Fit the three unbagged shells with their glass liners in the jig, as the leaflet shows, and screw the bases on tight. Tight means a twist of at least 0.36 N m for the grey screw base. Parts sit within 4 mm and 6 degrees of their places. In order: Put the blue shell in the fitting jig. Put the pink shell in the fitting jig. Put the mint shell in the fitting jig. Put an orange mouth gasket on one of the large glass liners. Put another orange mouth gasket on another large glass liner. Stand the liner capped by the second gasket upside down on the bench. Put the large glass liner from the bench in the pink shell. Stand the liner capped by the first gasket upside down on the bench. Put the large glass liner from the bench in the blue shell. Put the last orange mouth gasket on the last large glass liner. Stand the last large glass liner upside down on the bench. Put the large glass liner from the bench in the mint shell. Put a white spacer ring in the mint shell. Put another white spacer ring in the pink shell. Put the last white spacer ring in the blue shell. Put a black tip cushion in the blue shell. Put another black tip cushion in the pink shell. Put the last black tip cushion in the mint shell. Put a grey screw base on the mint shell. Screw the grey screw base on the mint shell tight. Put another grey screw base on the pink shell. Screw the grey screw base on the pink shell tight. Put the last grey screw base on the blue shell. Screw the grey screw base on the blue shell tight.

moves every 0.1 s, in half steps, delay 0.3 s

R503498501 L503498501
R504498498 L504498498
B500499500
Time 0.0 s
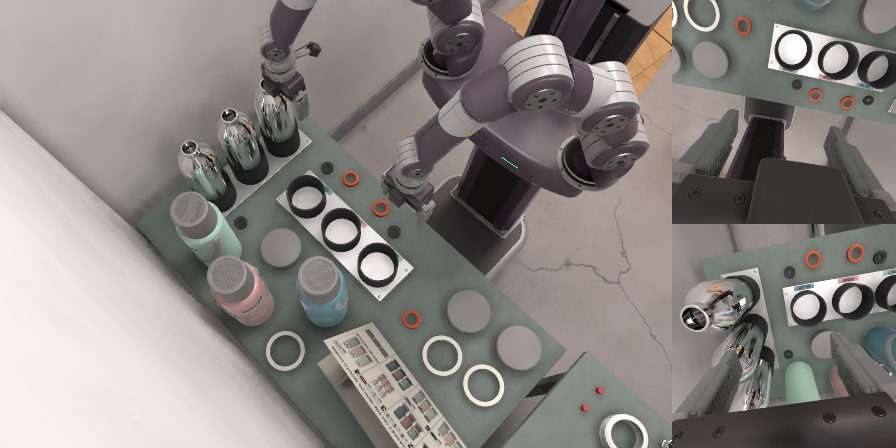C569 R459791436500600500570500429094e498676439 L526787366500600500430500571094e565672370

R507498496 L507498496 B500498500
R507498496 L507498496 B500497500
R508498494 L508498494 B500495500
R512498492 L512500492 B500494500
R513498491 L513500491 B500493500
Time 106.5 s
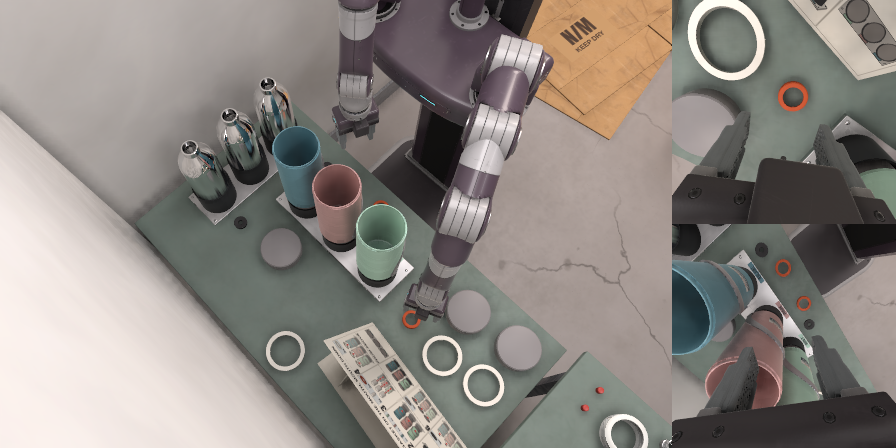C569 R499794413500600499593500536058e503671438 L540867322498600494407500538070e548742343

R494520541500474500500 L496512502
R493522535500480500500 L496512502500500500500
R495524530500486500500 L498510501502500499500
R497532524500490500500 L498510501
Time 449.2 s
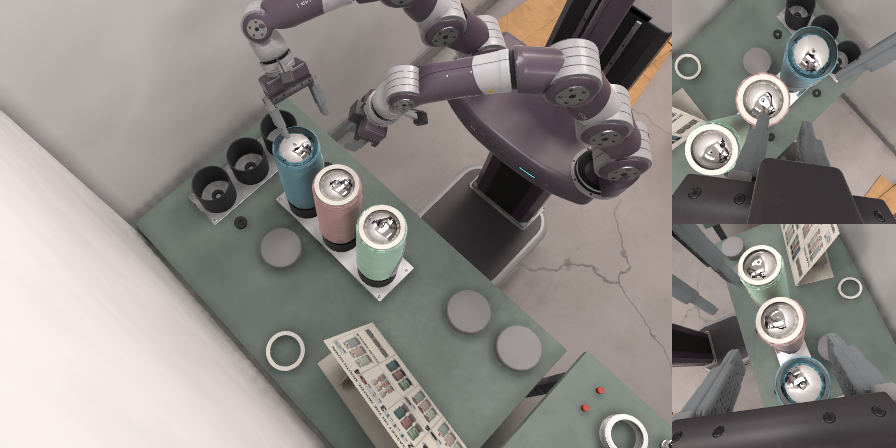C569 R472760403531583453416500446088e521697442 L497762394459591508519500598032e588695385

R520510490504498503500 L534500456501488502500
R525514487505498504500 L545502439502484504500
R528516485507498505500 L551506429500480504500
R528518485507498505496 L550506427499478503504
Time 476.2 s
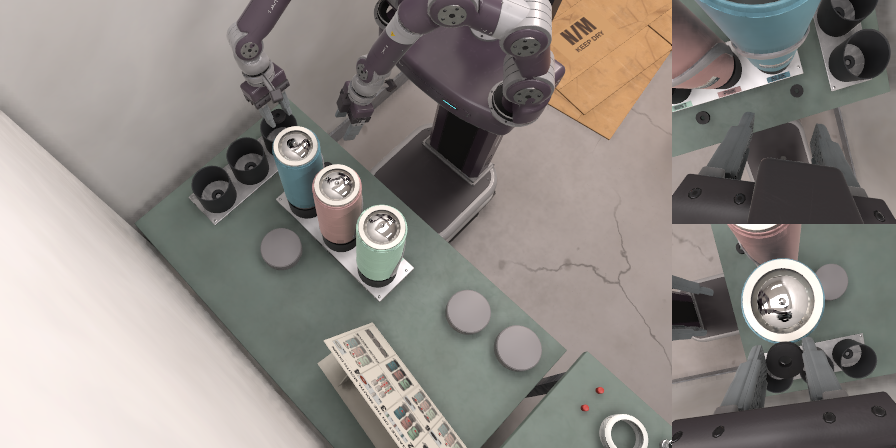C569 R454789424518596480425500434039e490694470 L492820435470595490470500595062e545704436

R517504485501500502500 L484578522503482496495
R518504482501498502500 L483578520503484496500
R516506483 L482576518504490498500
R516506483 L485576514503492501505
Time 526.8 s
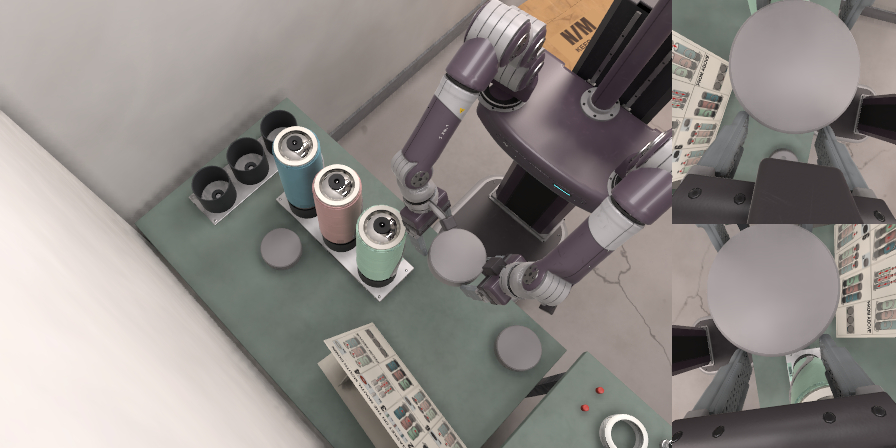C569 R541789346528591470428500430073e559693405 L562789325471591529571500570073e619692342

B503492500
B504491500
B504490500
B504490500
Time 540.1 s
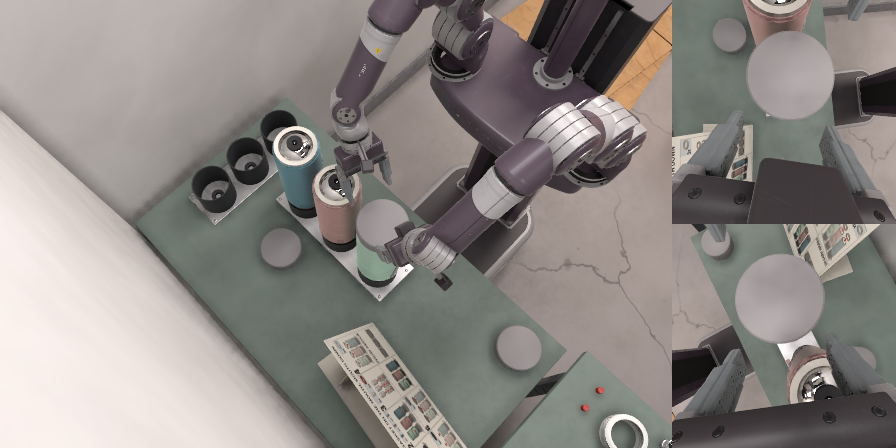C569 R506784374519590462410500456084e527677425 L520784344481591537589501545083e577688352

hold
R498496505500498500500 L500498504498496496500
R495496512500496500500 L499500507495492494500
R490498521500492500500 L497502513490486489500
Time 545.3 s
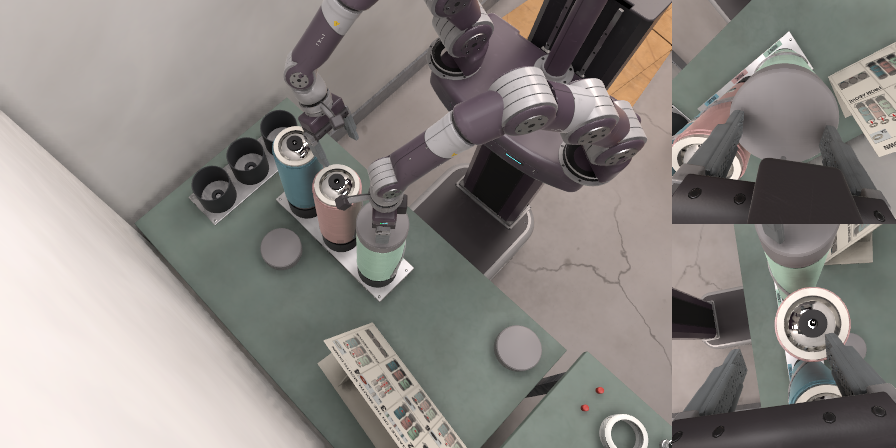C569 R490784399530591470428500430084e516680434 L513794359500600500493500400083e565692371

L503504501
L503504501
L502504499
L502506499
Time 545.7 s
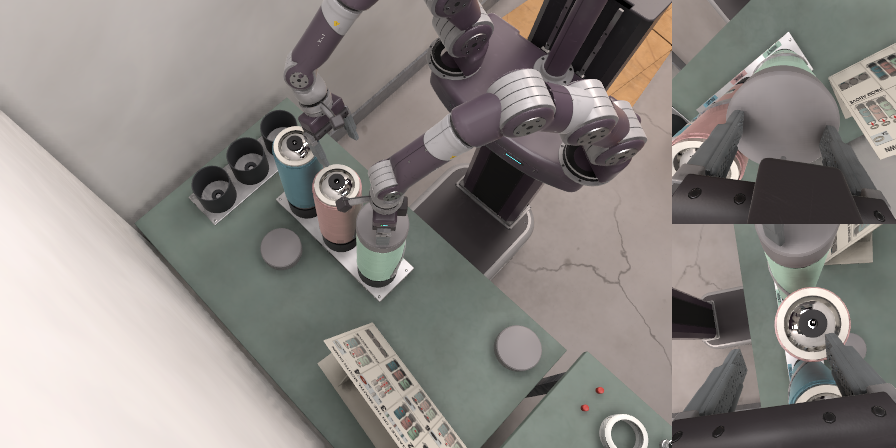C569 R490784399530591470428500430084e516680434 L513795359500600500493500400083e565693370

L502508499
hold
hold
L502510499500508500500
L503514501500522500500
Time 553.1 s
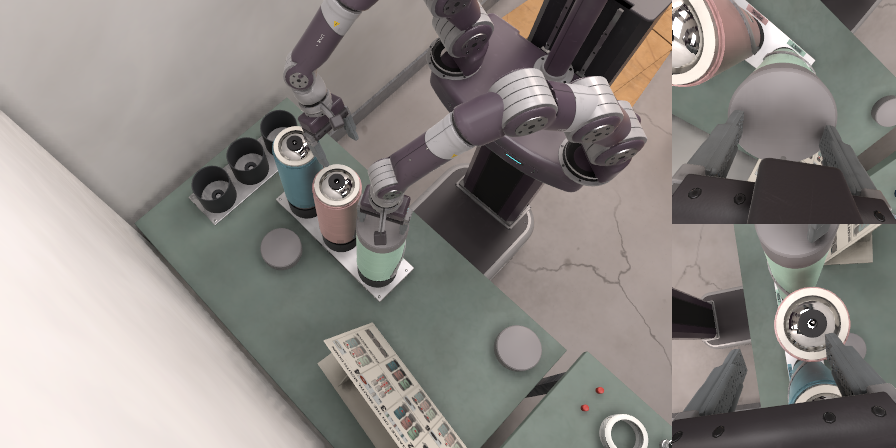C569 R490784399530591470428500430084e516680434 L513794359500600500597500475083e566692371

L502500499500398500500
L502500499500398500500
L504500500500400500500
L503498501500398500500
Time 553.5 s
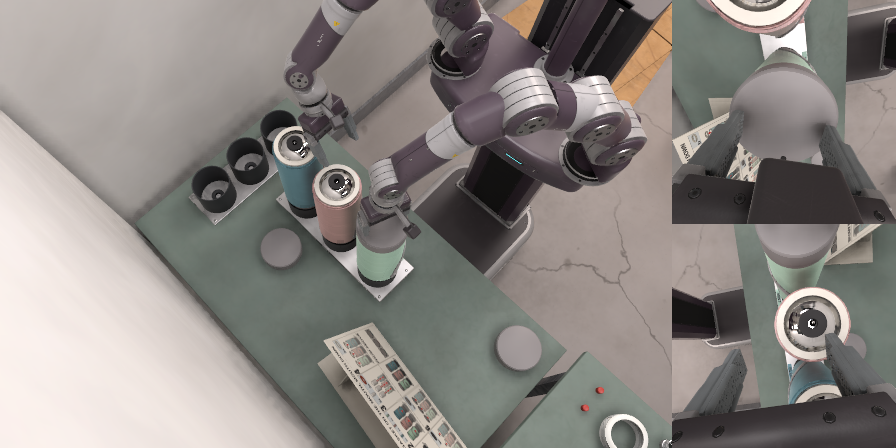C569 R490784399530591470428500430084e516680434 L513794358500600500587500549083e566692371

L503498501500398500500
L503498501500398500500
L503498501500400500500
L503498501500400500500
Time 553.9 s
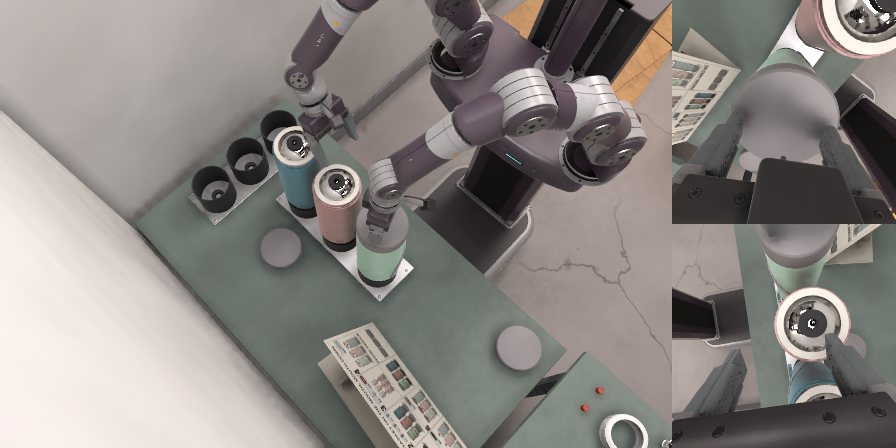C569 R490784399530591470428500430084e516680434 L513794358500600500529500596083e566693371

L504498500500398500500
L504498500501400502500
L504500500501400502500
L502500499500398500500
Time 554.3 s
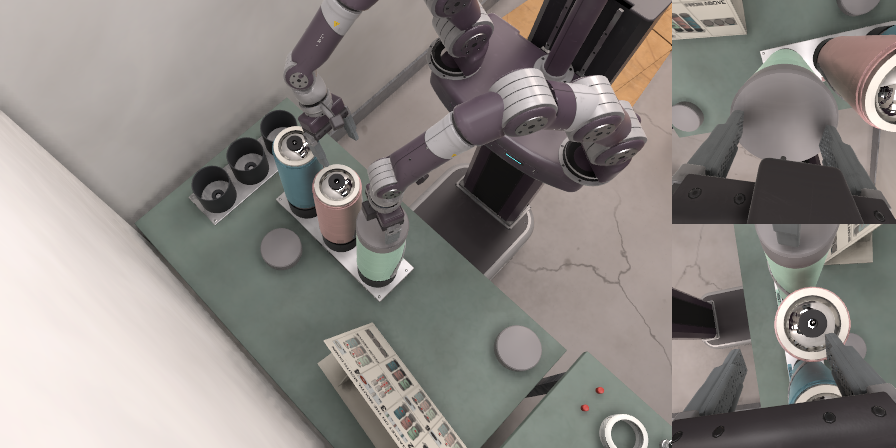C569 R490784399530591470428500430084e516680434 L513794358501600500455500589083e566693371

L502498499500402500500
L503498501500420500500
L503500501500442500500
L503504501498470501500
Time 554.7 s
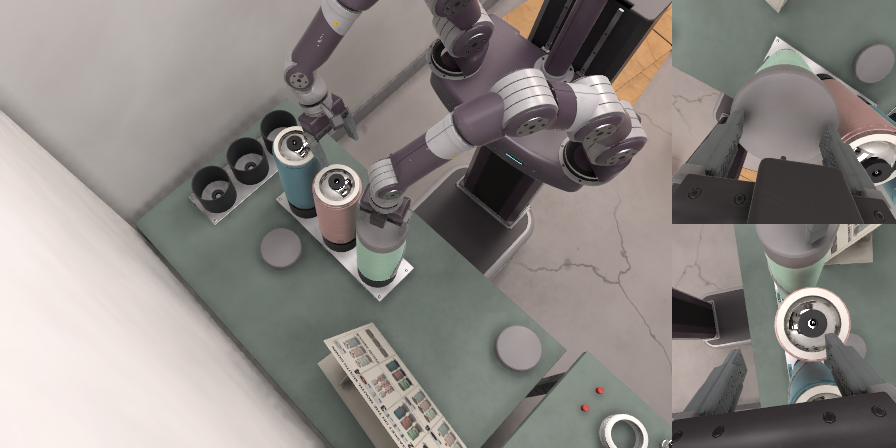C569 R490784399529591470428500430084e516680434 L513794358500600500406500535083e566693371

L504508498498490501500
L504508498
L502508499
L503506501
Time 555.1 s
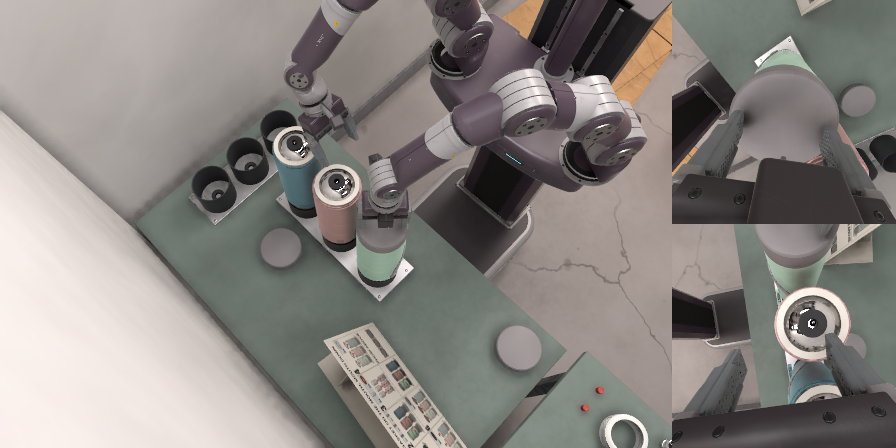C569 R490784399530591470428500430084e516680434 L513795359500600499400500499083e566693371

L504508500
hold
hold
L504508500500502500500
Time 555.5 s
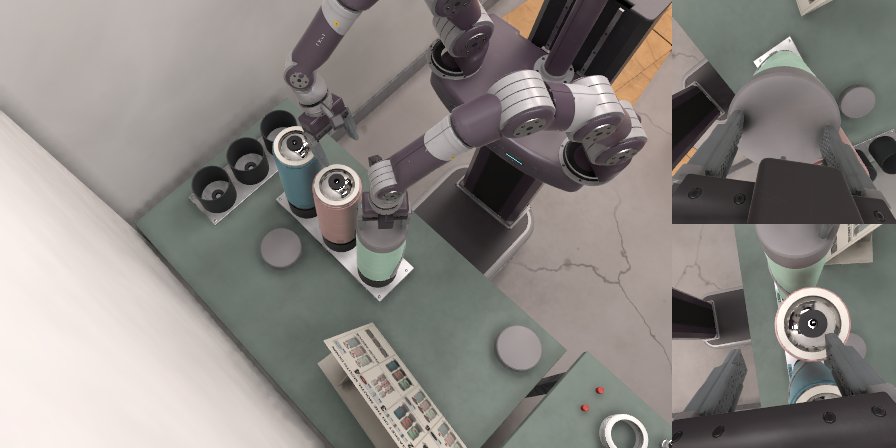C569 R490784399529591470428500430084e515680434 L513796358500600499400500499083e565694371

L504512500500508500500
L504514500500516500500
L504516500500526500500
L504516500500534500500
L504516500500538500500
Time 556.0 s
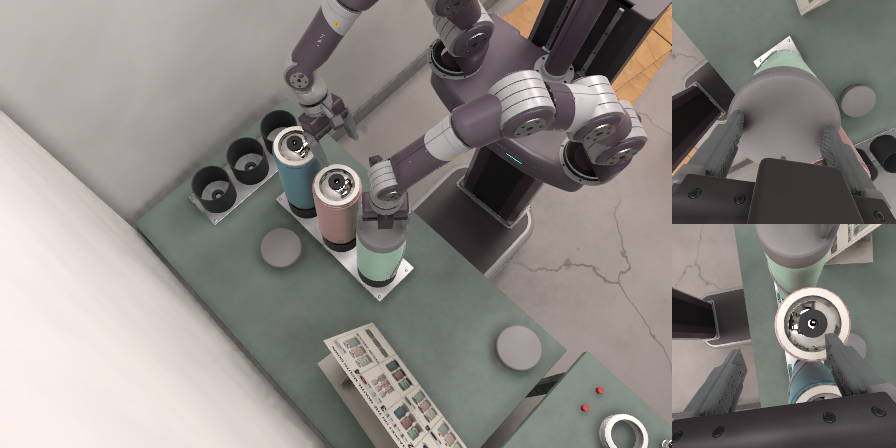C569 R490784399529591470428500430084e515680434 L513796358500600500400500501083e565694370

L504518500500538500500
L504518500500536500500
L504516500500538500500
L504516500500538500500
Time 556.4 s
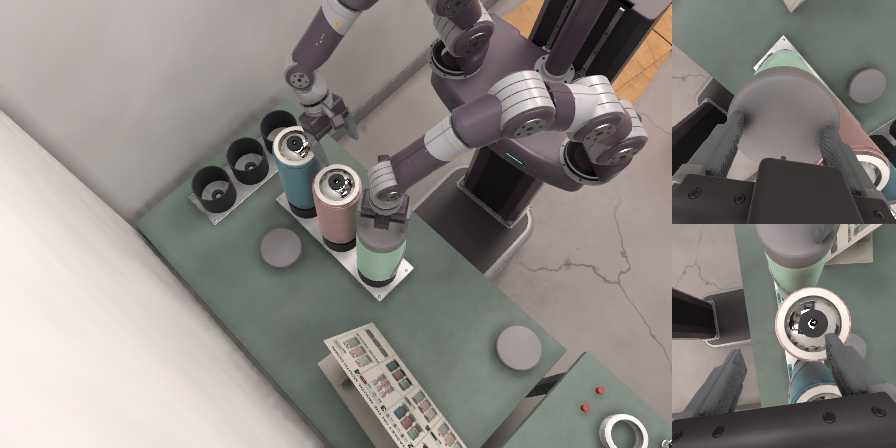C569 R490784399529591470428500430084e515680434 L513796358500600500403500523083e565694370

L504518500500538500500
L504518500500538500500
L506518499500536500500
L506516499500536500500
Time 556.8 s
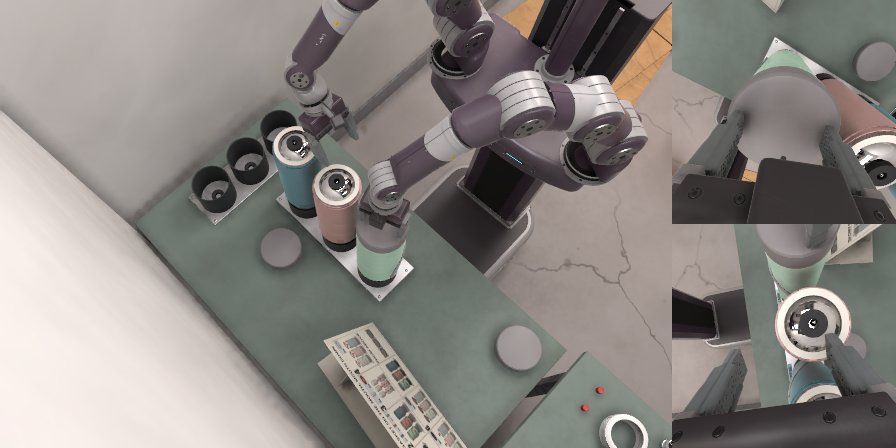C569 R490784399529591470428500430084e515680434 L513796358500600500413500549083e565694370

L504518500500538500500
L504518500500538500500
L506518499500538500500
L506518499500538500500
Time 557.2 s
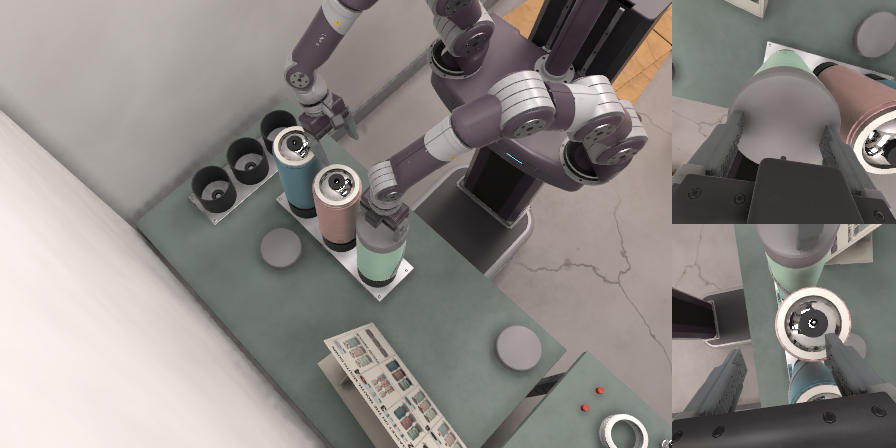C569 R490784399529591470428500430084e515680434 L513796358500600500429500570083e565694370

L506516499500536500500
L506518499500536500500
L506518499500538500500
L506518499500538500500
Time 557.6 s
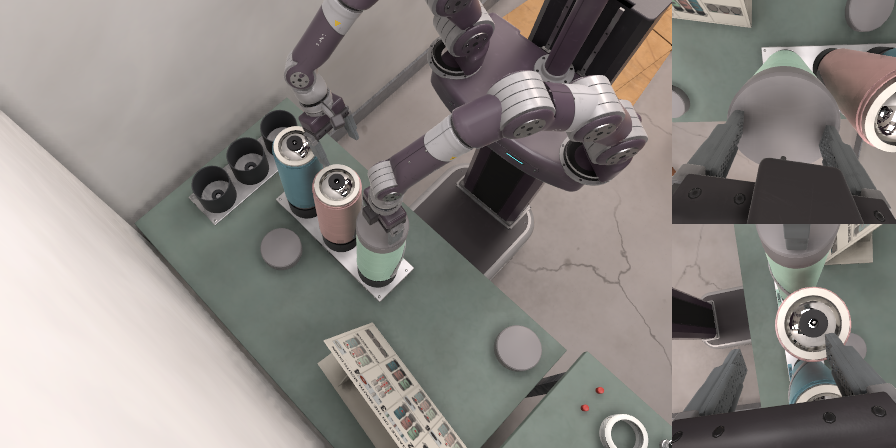C569 R490784400529591470428500430084e515680434 L513796358500600500451500587083e565694370

L506518499500536500500
L506518499499536498500
L506518499499538498500
L508518498500538500500
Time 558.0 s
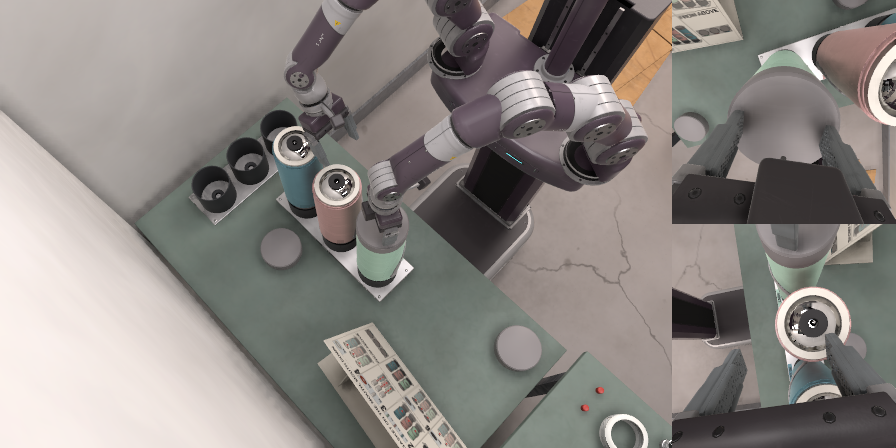C569 R490784400529591470428500430084e515680434 L513796358500600500477500597083e565694370

L508518498500538500500
L506518499499538498500
L506518499499538498500
L508518498500536500500
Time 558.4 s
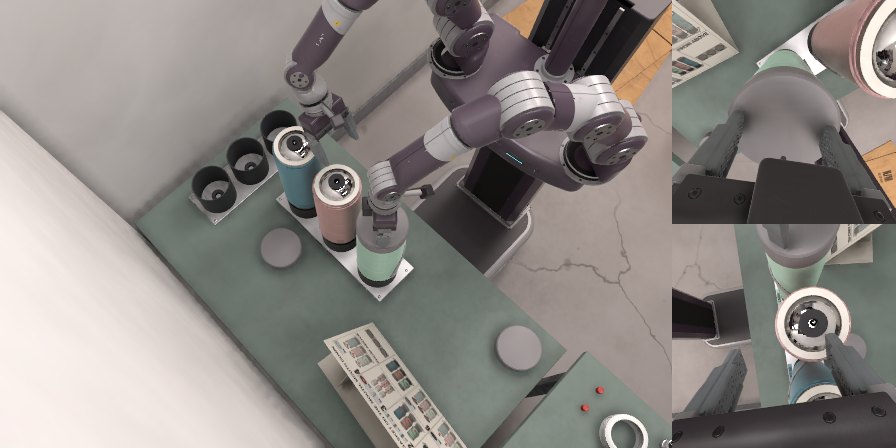C569 R490784400529591470428500430084e515680434 L513796358500600500500500600083e565694370

L508518498500536500500
L508518498499538498500
L505518497499538498500
L507518496500538500500
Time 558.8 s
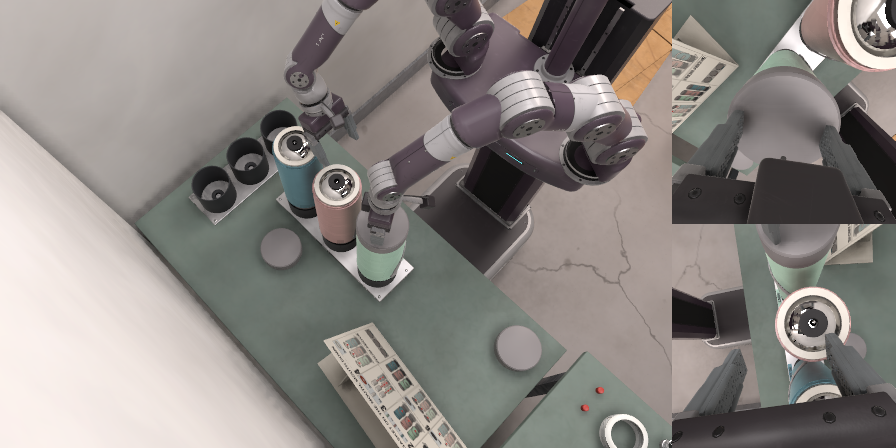C569 R490784400529591470428500430084e515680434 L513796359500600500530500595083e565694370

L507518496500538500500
L506518499499538498500
L506518499497538499500
L507518496500536500500
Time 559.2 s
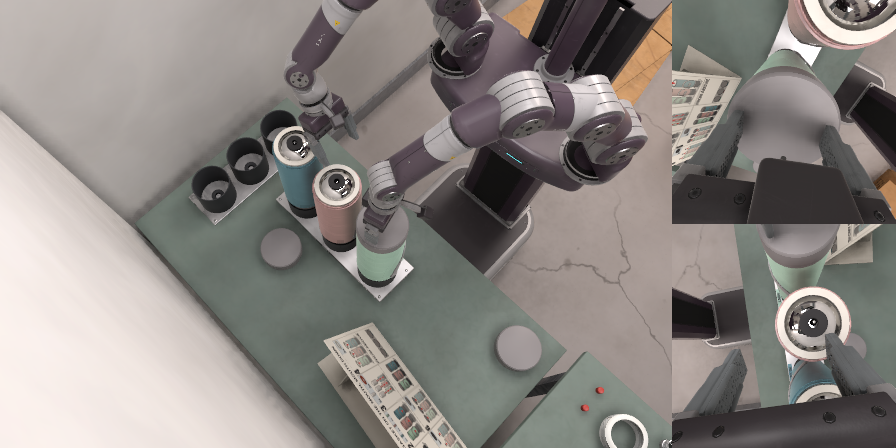C569 R490784400529591470428500430084e515680434 L513796359500600500555500583083e565694370

L507518496500538500500
L507518496497538499500
L505518497497536499500
L505518497500538500500
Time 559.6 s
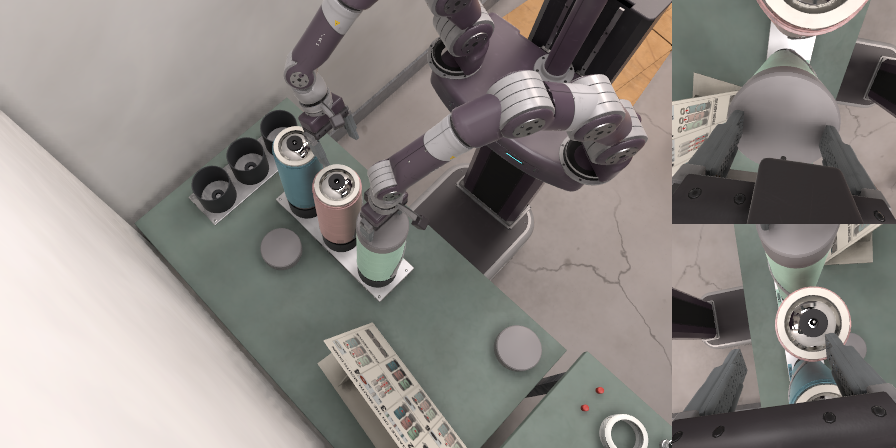C569 R490784400529591470428500430084e515680434 L513796359500600500576500565083e565695370

L505518497500538500500
L505518497498538501500
L505518497498538501500
L505518497500538500500
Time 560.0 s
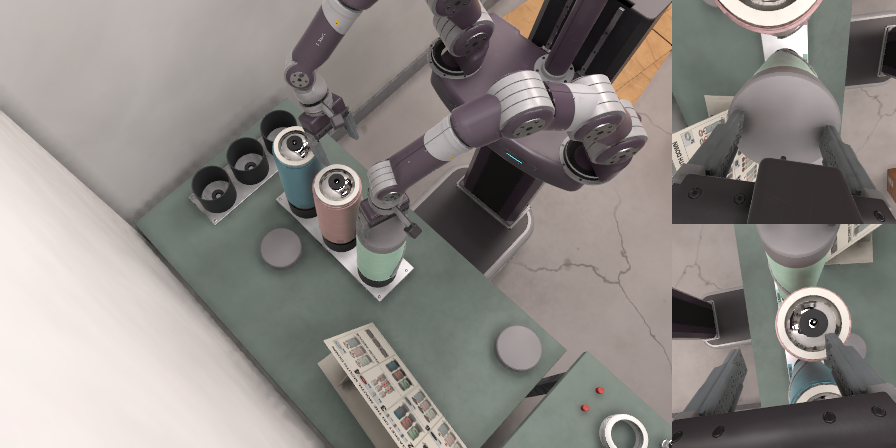C569 R490784400529591470428500430084e515680434 L513796359500600500591500542083e565695370

L504518495500538500500
L505518497498536501500
L505518497498536501500
L504518495500538500500
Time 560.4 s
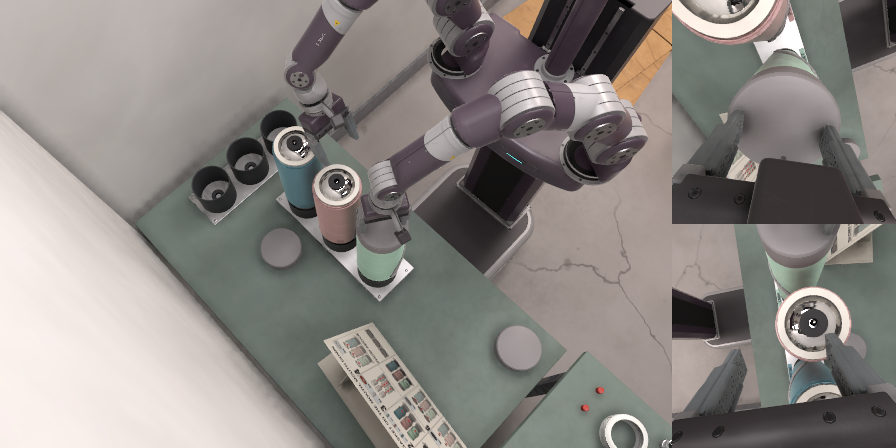C569 R490784400529591470428500430084e515680434 L513797359500600500599500516083e565695370

L504518495500538500500
L505518497498538501500
L505518497498538501500
L504518495500536500500
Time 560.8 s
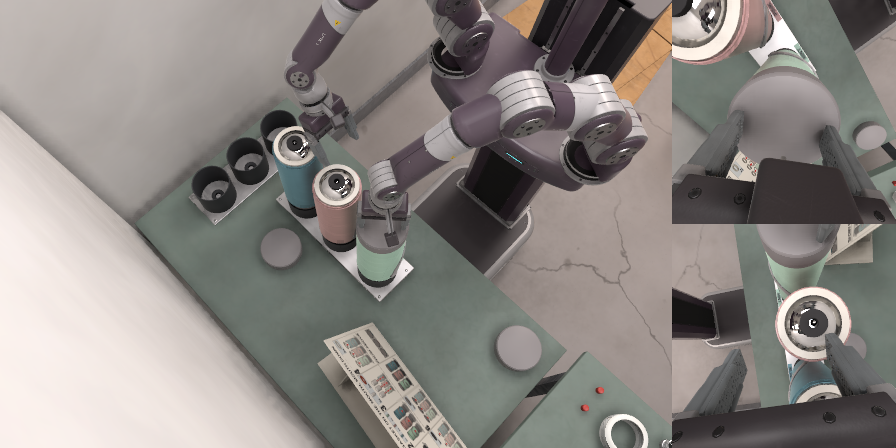C569 R490784400529591470428500430084e515680434 L513797359500600500599500489083e565695370

L504518495500536500500
L504518495498538501500
L505518497498538501500
L504518498500528500500
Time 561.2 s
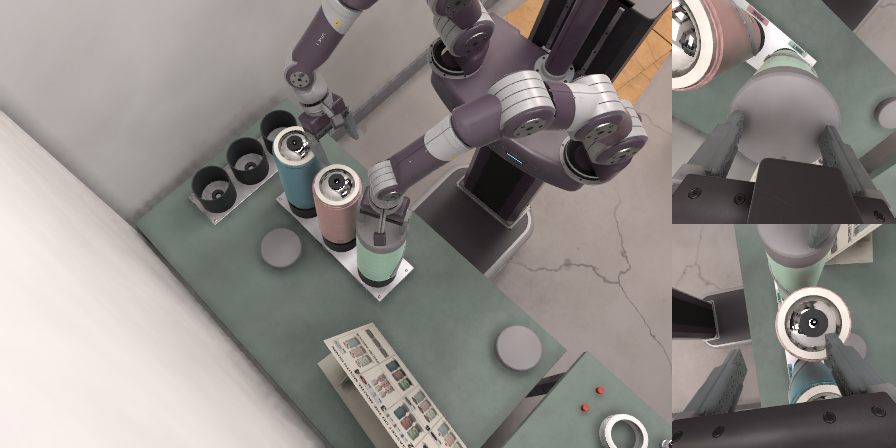C569 R490784400529591470428500430084e515680434 L513797359500600500593500462083e565695370

L501500497500498500500
hold
hold
hold
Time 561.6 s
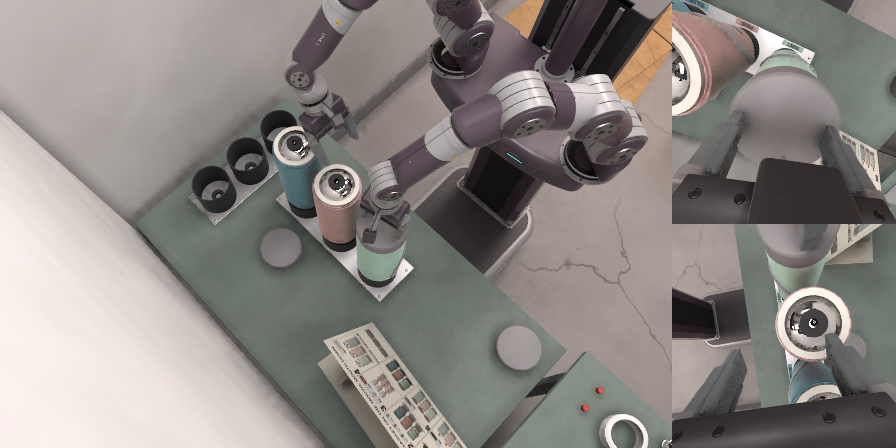C569 R490784400529591470428500430084e515680434 L513797359500600500581500441083e565695370

hold
hold
hold
L503506501
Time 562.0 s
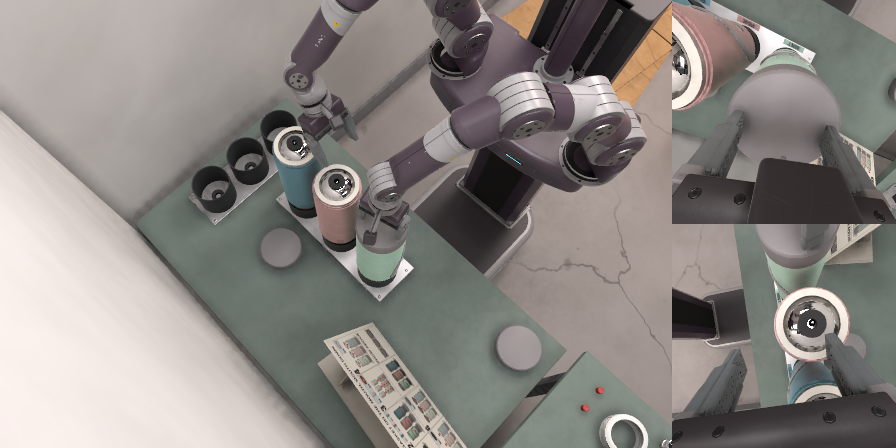C569 R490784399530591470428500430084e516680434 L513797358500600500584500446083e565694370

L503516501
L503522501
L504526498
L504530498
hold
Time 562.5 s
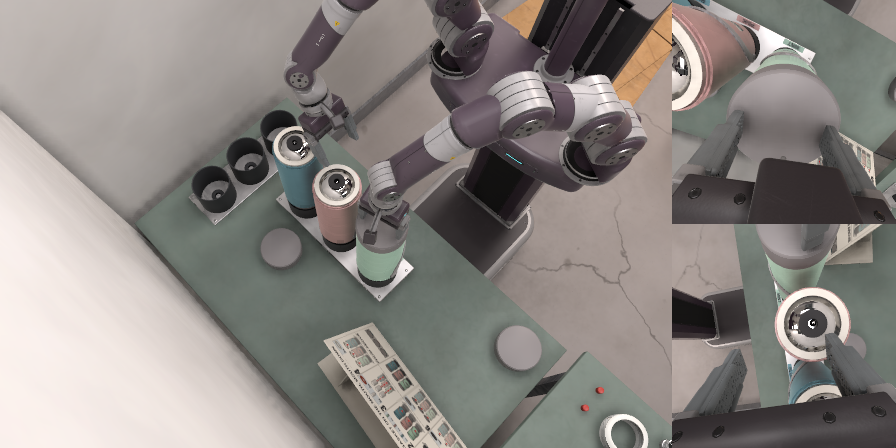C569 R490784399529591470428500430084e515680434 L513797359500600500584500446083e565695370

L504528500
L504526500
L504524500500506500500
L504524500500510500500
L504524500500514500500
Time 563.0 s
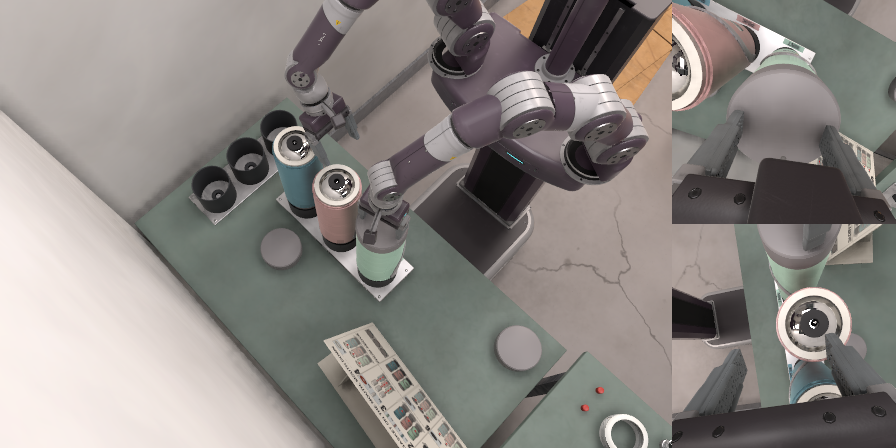C569 R490784400529591470428500430084e515680434 L513797359500600500584500446083e564695370

L504522500500516500500
L504522498500516500500
L504522498500514500500
L504522500500512500500
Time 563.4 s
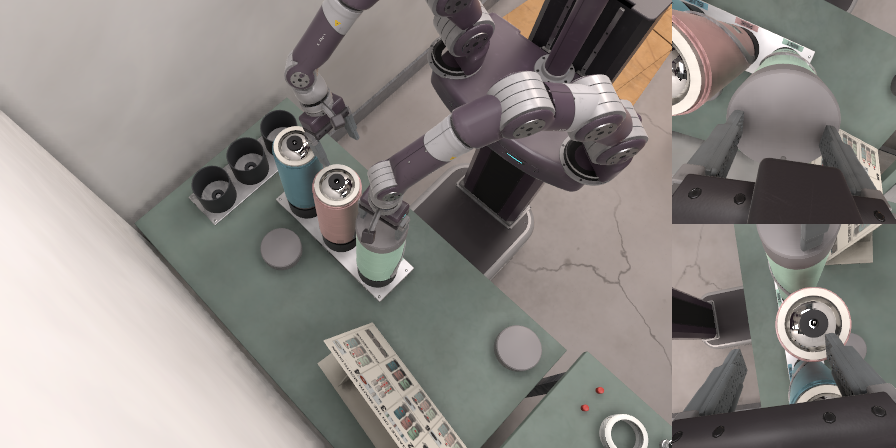C569 R490784400529591470428500430084e515680434 L513797359500600500581500441083e565695370

hold
hold
hold
hold
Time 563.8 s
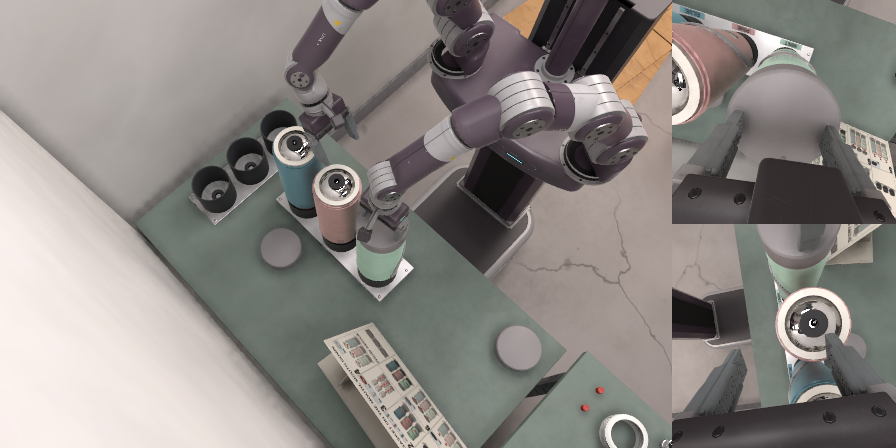C569 R490784400529591470428500430084e515680434 L513797359500600500575500434083e565695370

L504524500500504500500
L504524500500510500500
L504524500500516500500
L504522498500520500500
L504522500500522500500
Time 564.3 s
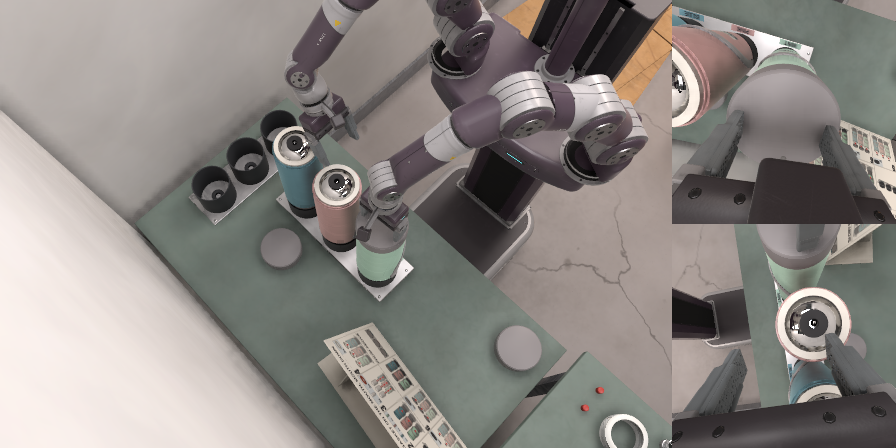C569 R490784400529591470428500430084e515680434 L513797359500600500573500432083e565695370

L504522500500522500500
L504524500500520500500
L504522500500514500500
L504522500500510500500
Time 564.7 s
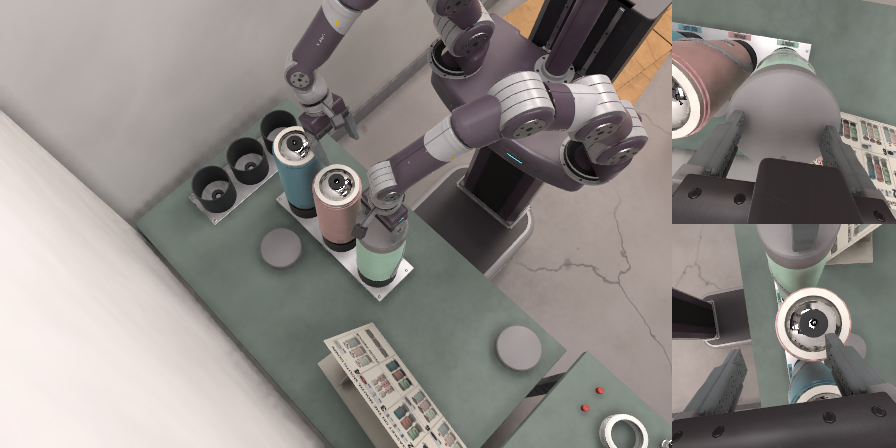C569 R490784400529591470428500430084e515680434 L513797359500600500564500423083e565695370

L504524500500510500500
L504524500500510500500
L504524500500510500500
L504522498500510500500
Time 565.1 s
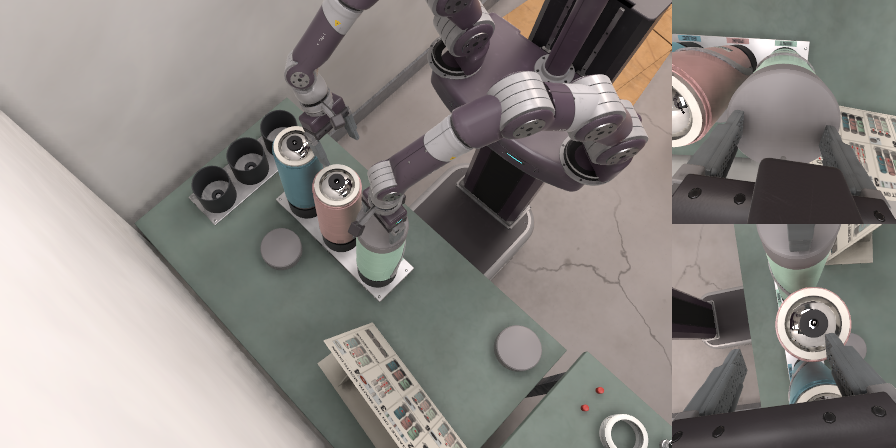C569 R490784399529591470428500430084e515680434 L513797359500600500558500418083e565695370

L504524500500510500500
L504524500500508500500
L504524500500510500500
L504522500500510500500
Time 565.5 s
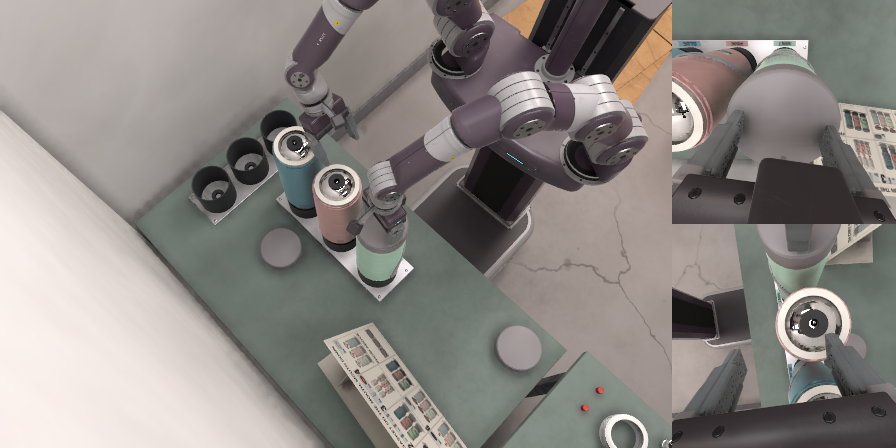C569 R490784400529591470428500430084e515680434 L513797359500600500553500415083e565695370

L504524500500510500500
hold
L504524500500506500500
hold
